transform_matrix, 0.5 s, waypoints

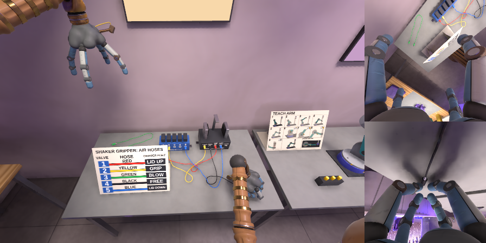R 458 -449 36, -24 -52 -82, 39 -83 40, 23, tips 0 -22 179, 22 0 179, 0 21 179, -21 0 179. L 764 336 657, 0 0 -100, 0 -100 0, 195, tips 0 110 179, 110 0 179, 0 -110 179, -110 0 179. Base. Camera 119 -1 964, 72 -3 -70, -4 -100 0
right matrix: 0.887 0.394 -0.240 0.458 0.228 -0.826 -0.516 -0.449 -0.401 0.403 -0.823 0.036; gripper: 0.023; thumb: 0.000 -0.022 0.179; index: 0.022 0.000 0.179; middle: 0.000 0.021 0.179; ring: -0.021 0.000 0.179
left matrix: 1.000 0.000 -0.002 0.764 0.000 -1.000 0.000 0.336 -0.002 0.000 -1.000 0.657; gripper: 0.195; thumb: 0.000 0.110 0.179; index: 0.110 0.000 0.179; middle: 0.000 -0.110 0.179; ring: -0.110 0.000 0.179
base: 0.000 0.000 0.000

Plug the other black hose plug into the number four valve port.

right matrix: 0.907 0.291 -0.304 0.458 0.116 -0.866 -0.486 -0.443 -0.405 0.406 -0.820 0.034; index: 0.022 0.000 0.180
left matrix: 1.000 0.000 -0.001 0.765 0.000 -1.000 0.001 0.336 -0.001 -0.001 -1.000 0.657
